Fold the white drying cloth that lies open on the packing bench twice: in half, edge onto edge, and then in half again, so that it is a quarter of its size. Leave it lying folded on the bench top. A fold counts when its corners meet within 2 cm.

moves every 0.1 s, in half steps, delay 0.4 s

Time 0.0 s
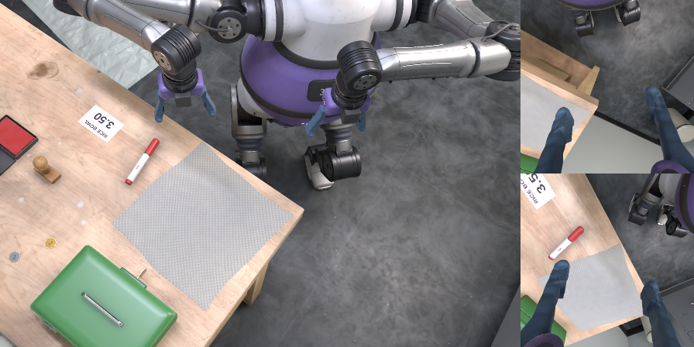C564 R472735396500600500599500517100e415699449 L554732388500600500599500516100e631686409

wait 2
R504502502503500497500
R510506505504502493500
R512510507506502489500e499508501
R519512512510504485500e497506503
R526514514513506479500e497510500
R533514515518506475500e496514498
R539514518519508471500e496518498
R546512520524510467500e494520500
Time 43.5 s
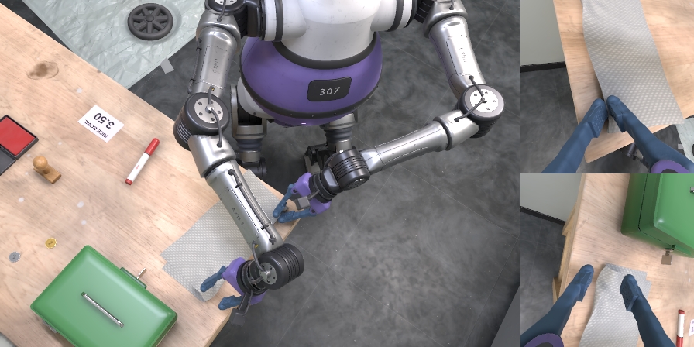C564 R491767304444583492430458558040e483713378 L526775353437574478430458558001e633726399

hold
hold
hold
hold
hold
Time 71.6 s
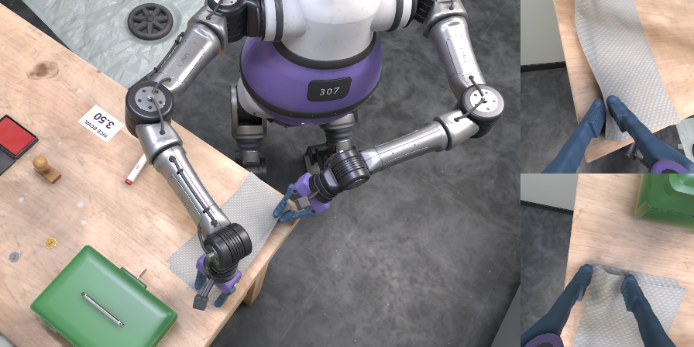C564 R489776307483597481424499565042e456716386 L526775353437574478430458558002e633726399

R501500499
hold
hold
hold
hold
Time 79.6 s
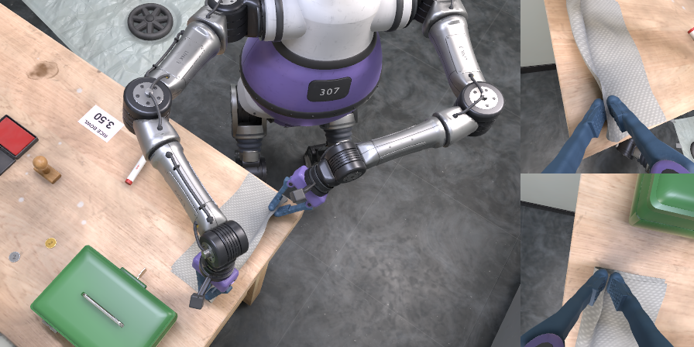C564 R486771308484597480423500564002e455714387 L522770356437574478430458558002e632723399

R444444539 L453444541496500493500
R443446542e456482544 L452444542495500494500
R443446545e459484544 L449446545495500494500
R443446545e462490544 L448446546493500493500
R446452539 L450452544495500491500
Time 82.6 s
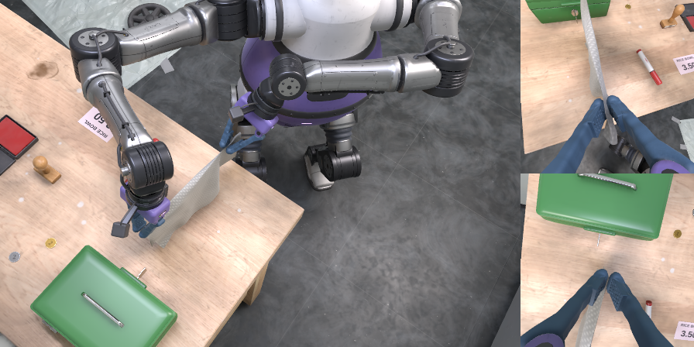C564 R454741331484597480423500563002e428707411 L495740379447579469426474562002e604696405

hold
hold
hold
hold
hold
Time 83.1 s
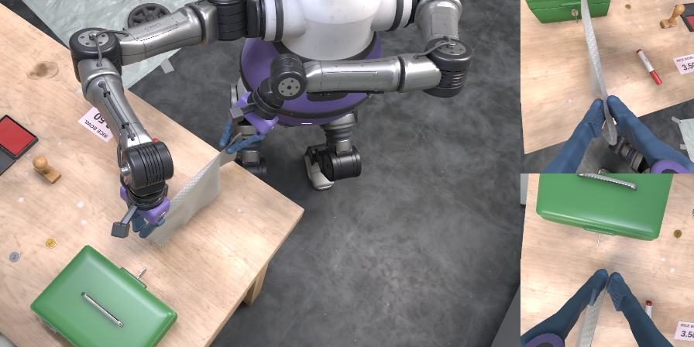C564 R454741331484597480423500563002e428707411 L495740379447579469426474562002e604696405

hold
hold
hold
hold
hold
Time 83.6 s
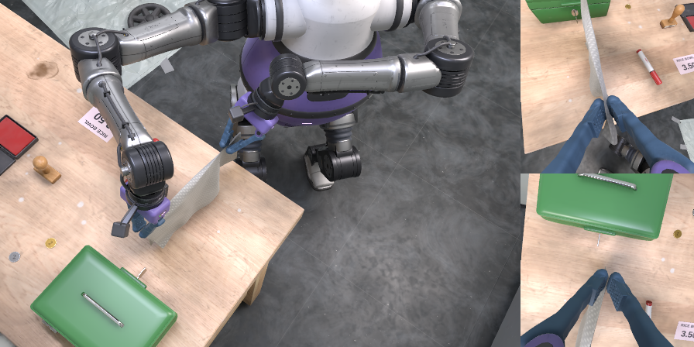C564 R454741331484597480423500563002e428707411 L495740379447579469426474562002e604696405

hold
hold
hold
hold
hold
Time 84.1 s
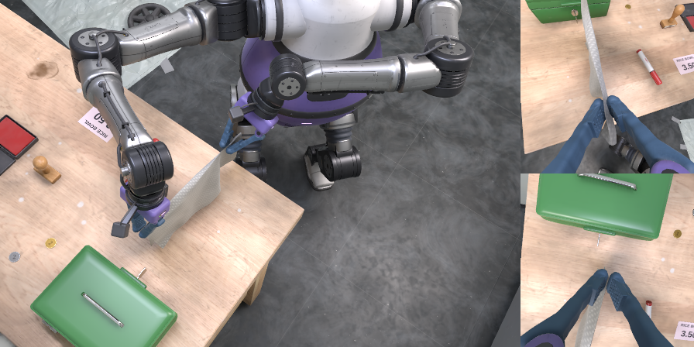C564 R454741331484597480423500564002e428707411 L495740379447579469426474562002e604696405

hold
hold
R522506485497500497500 L520518484503502503500
R546514470495500494500 L542536466505502506500
R557532458493500493500 L552546456507500507500
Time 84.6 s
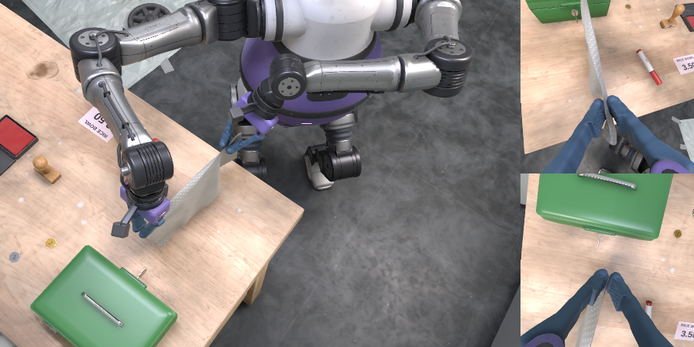C564 R454741331484597480423500563002e428707411 L495740379447579469426474562002e604696405

R554546455493500493500 L554550455505500506500
R551556455493500493500 L551552458505500506500
R551556455492500491500e525510471 L549554459505500506500
R548556458492500491500 L545552460505500506500
R544554462493500493500 L544550462505500506500
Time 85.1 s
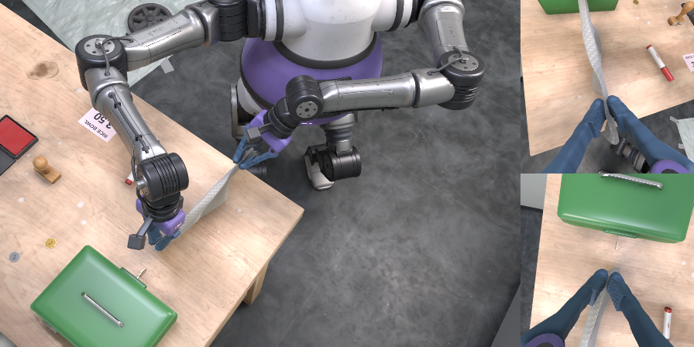C564 R464746324488596477423506563002e431707407 L503748372444578472427469561002e612702402

R541554465495500494490 L542550466504500504500
R539552466495500494500 L538548470504500504500
R533546471495500494500 L531542474504500504500
R528540477495500494500 L526536478503500503500
R525534480 L522530482
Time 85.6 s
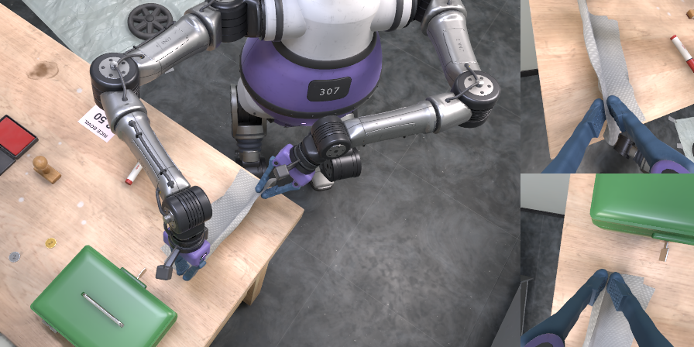C564 R477761313495596471424515563002e439711398 L516762361439576476429462560002e625714399

R519530482497500497500 L519524485501500501500
R515524486 L516520488
R512518489e513502491 L513514488
R507510493e509496495 L507508493
hold
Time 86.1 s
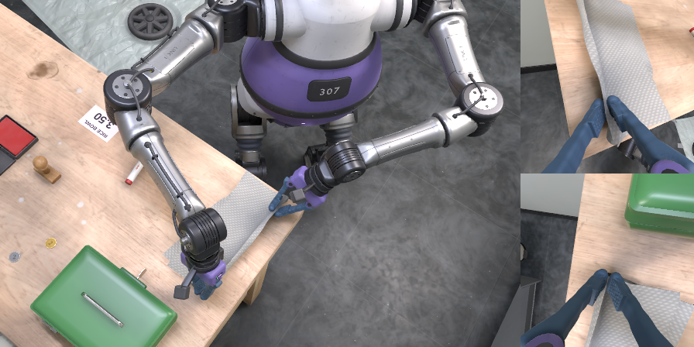C564 R486773306499595468424520562002e445716393 L524772355437574478430459559002e632724399

hold
hold
hold
hold
hold
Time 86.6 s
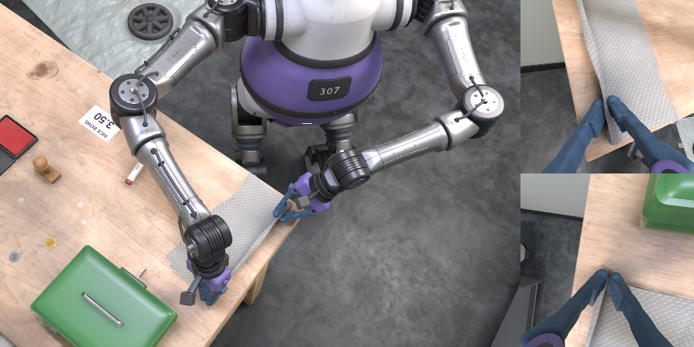C564 R488776304499595467425521562002e447717391 L526775353437574478431458559002e633726399

hold
hold
hold
hold
hold
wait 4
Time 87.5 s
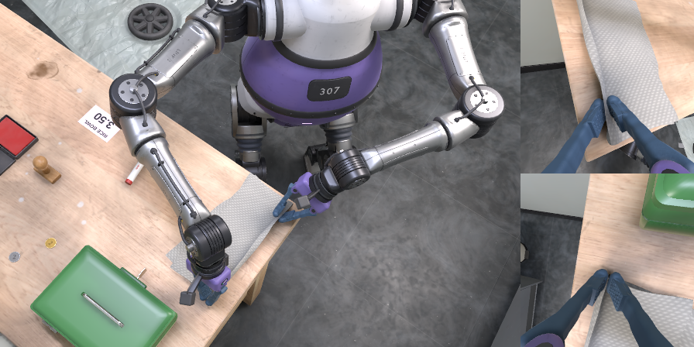C564 R488776304499595467425521562002e447717391 L526775353437574478431458559002e633726399

hold
hold
hold
hold
hold
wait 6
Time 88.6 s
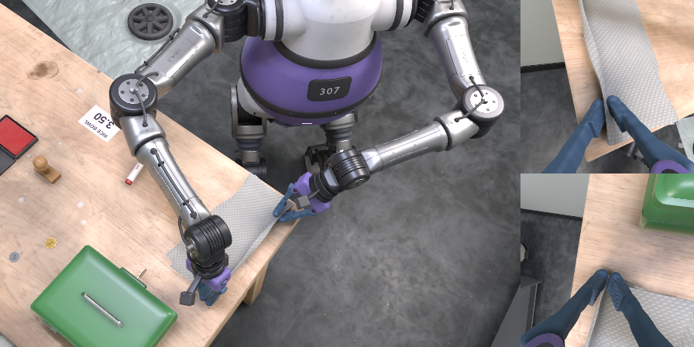C564 R488776304499595467424521562002e447717391 L526775353437574478431458559002e633726399

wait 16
R499498501500500500512
R496496504500500500524
R493496504
R493494507
R493490507
R491480505
R488472508501500507500
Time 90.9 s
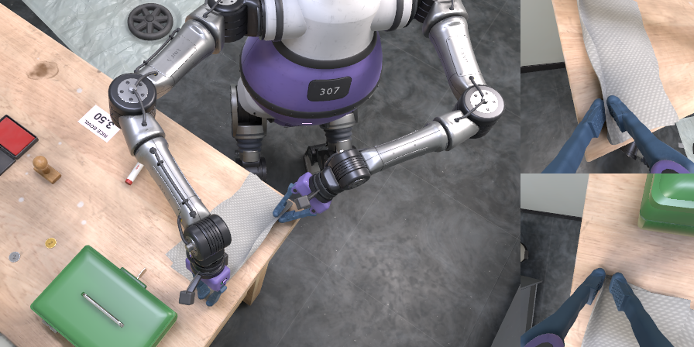C564 R487775305499595467425521562019e447717391 L526775353437574478431458559002e633726399

R484468512504500513496
R471472522506500521500
R454482532508502529500
R446490536509502530500
R446498536509502527500
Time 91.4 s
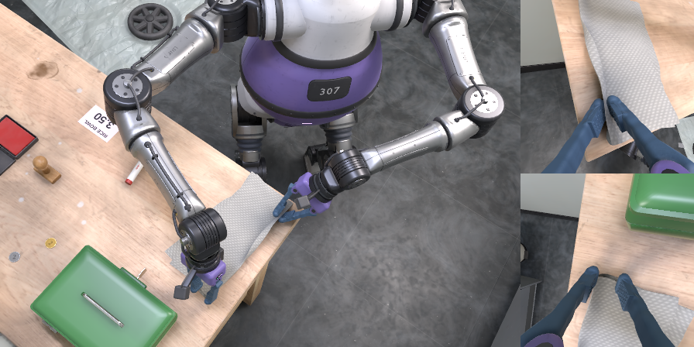C564 R485771306497595468424519562026e445715393 L526775353437574478431458559002e633726399

R451508535508502523500
R452514534506500519500e481494518
R454522532505500517500
R456526533504502516500
R472518520504502510500
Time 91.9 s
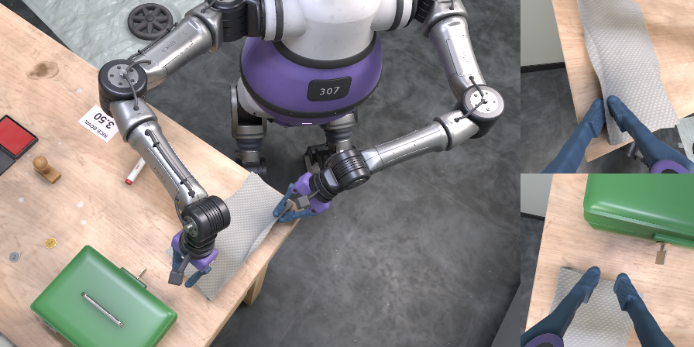C564 R473766315474593474423497564022e442711395 L526775353437574478431458559002e633726399

hold
hold
hold
hold
hold
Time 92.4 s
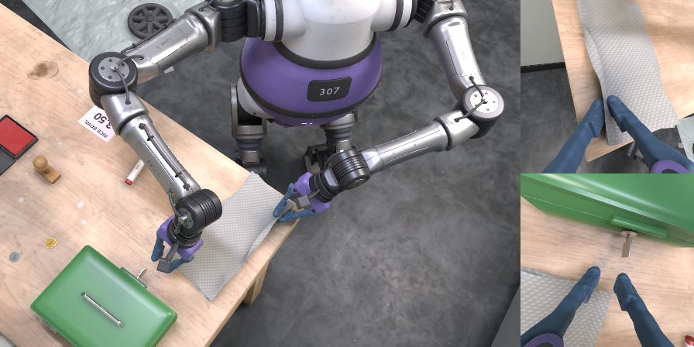C564 R461772323461589478425483564022e437712400 L526775353437574478431458559002e633726399

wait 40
R500510506
R500520511
R500520508
R500514503
R500508500
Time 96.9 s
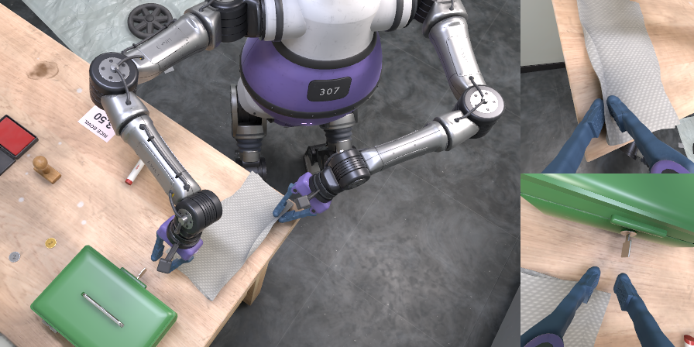C564 R462772323461589478425482564022e437712399 L526775353437574478431458559002e633726399

hold
hold
hold
hold
R500504500
R500506500
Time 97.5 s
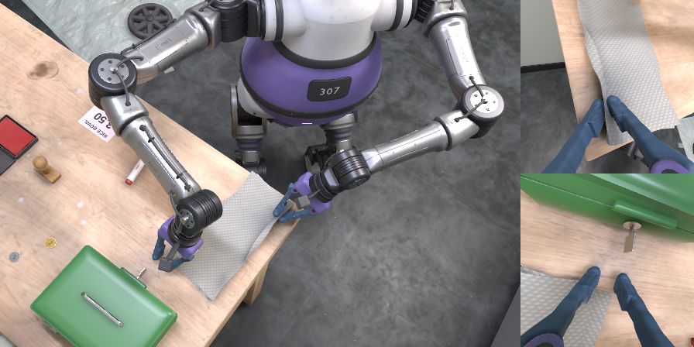C564 R462775324461589478425483564022e436713400 L526775353437574478431458559002e633726399

R500508500
hold
R496508501
R494508503
R491508505
R488508508
R485508511
R484508512
R485508514
R488506514
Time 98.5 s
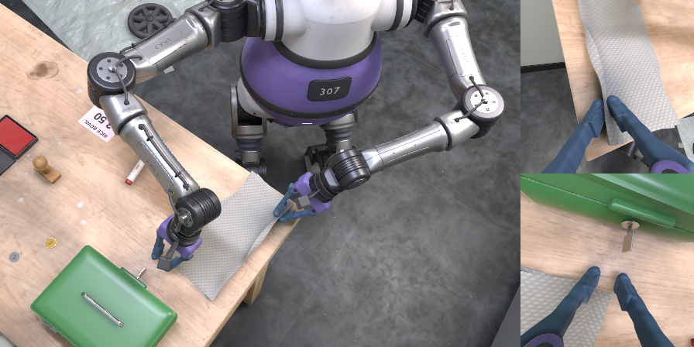C564 R461775325461589478425483564022e436714401 L526775353437574478431458559002e633726399

R488506514
R490506512
R493506510
R494506508
R494506505
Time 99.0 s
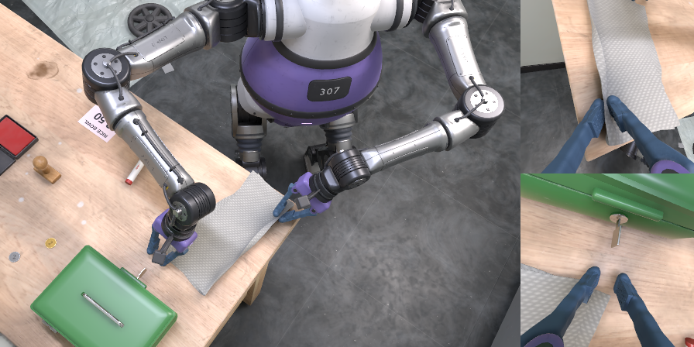C564 R458775328461589478425483564022e433714404 L526775353437574478431458559002e633726399

hold
hold
hold
hold
hold
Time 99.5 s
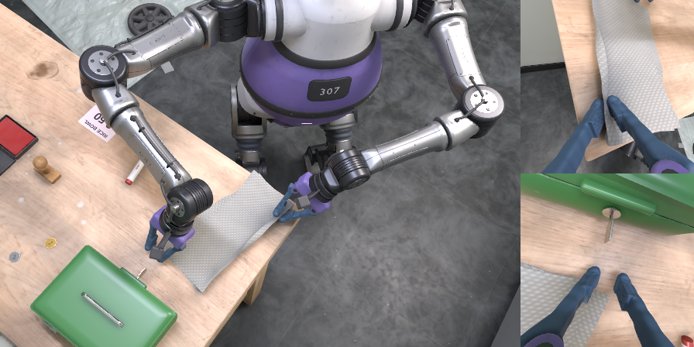C564 R457775330461589478425483564022e431714405 L526775353437574478431458559002e633726399

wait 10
R499496501
R499490501500502500500
R499490501496512498500
R501496501494524497500
R501500501493530496500
R501500501493532496500
R501500504493532496500
R504500504493530496500
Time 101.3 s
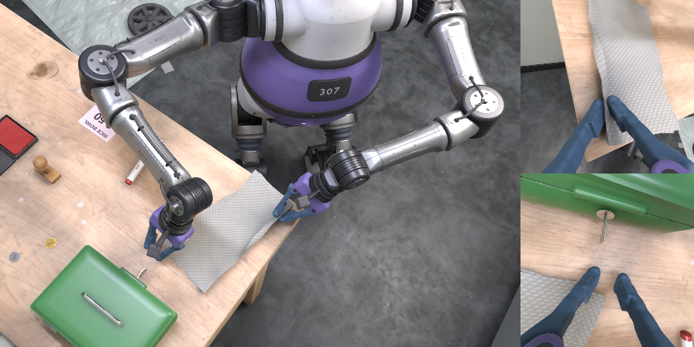C564 R456774330460589479429485569022e431714406 L526775353437574478431458559002e633726399

R506500503493530496500
R507498504492530497500
R505500506492532497500
R505500506493530496500e504498496
R504500504496518496500e504496496
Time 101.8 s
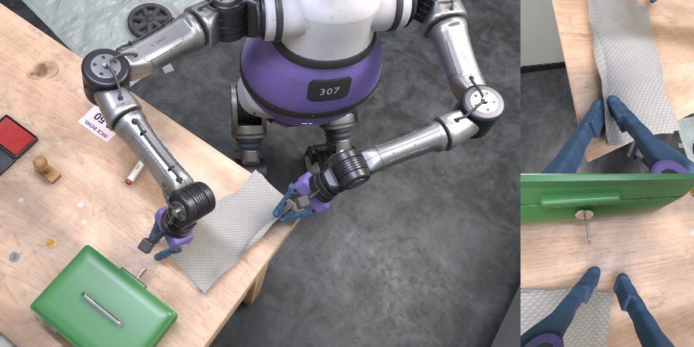C564 R457774331459590485452493587022e433715404 L526775353437574478431458559002e633726399

R501500501
hold
hold
hold
hold
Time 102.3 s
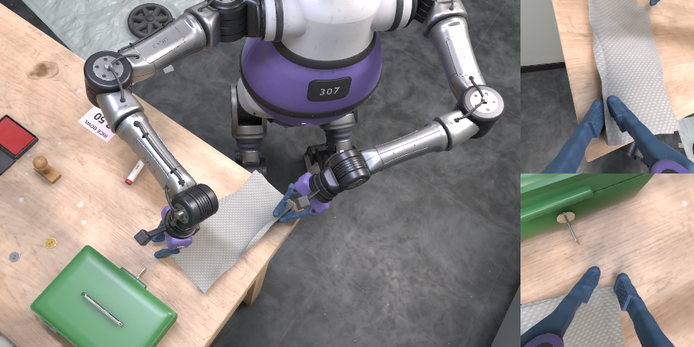C564 R459774332459591489474499597022e434714402 L526775353437574478431458559002e633726399

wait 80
R506506503500504500495
R510512505500508500500
R507512502
R500510500
R500506500
hold
R500502500
